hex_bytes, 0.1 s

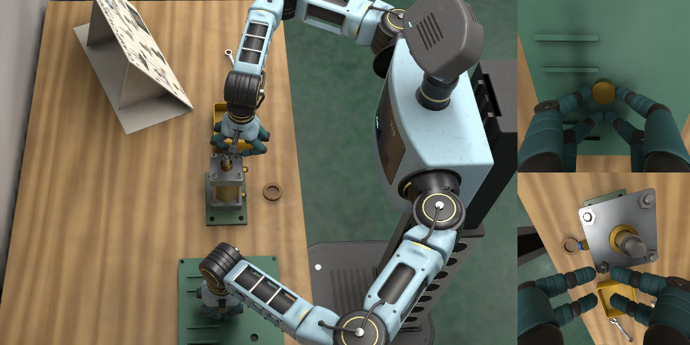R 18 1298 893, 0 100 0, -98 0 19, 14, tips 19 -16 109, 19 15 109, -19 15 109, -19 -15 109. L -14 1413 550, 0 100 1, 100 0 6, 28, tips 19 22 132, 19 -22 132, -19 -8 131, -19 8 131. Base. Camera 1447, 4 84 54, 100 -5 0

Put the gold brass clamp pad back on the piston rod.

8018008067FA80180BDF9800800800800800800800800800800800800800800800800800800D777FC7B67E580086C7D18008507CE8007AA7CE800800800
